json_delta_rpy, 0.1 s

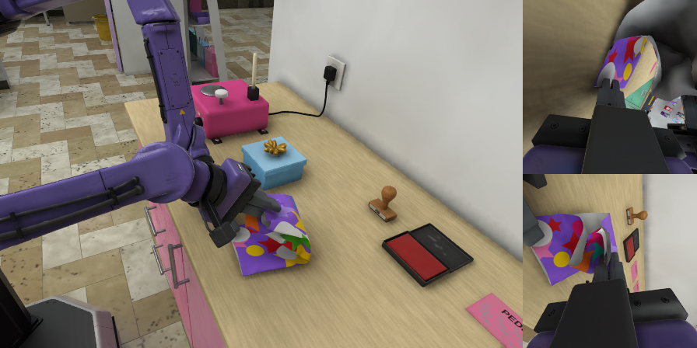R 667 172 117, 60 55 -59, 44 39 81, 6. L 589 189 17, 69 -45 -57, 47 -32 82, 3. Camera 759 -252 517, -20 77 -60, 95 30 7

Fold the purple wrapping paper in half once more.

{"right": {"rotation": {"roll": 0.1, "pitch": -0.2, "yaw": 0.0}, "grip": 0.00}, "left": {"grip": 0.07}}
